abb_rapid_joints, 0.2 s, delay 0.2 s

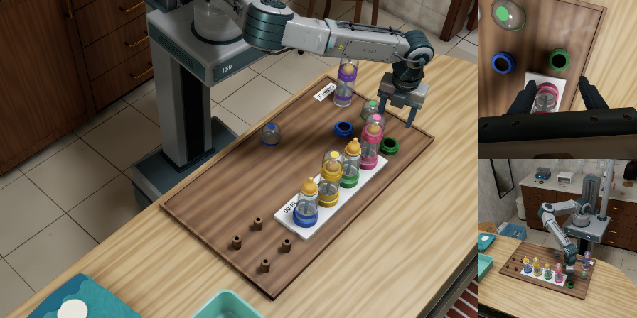R joints -152 -72 -105 93 -72 75 -54, 601 135 136, 0 0 -100, 92 39 0, 64. Torso joints 584. Base. Camera 1181 -906 1260, -49 43 -76, 65 76 1
MoveAbsJ [-151.8,-72.0,-105.4,92.7,-72.0,74.5,-53.5], vmax, fine, tool0;
g_MoveTo 63.8;
Set_torso [583.7];
Set_base [0.0,0.0,0.0];

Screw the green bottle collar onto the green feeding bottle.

MoveAbsJ [-155.2,-75.5,-113.3,91.9,-74.8,66.7,-67.0], vmax, fine, tool0;
Set_torso [585.3];
Set_base [0.1,0.0,0.0];
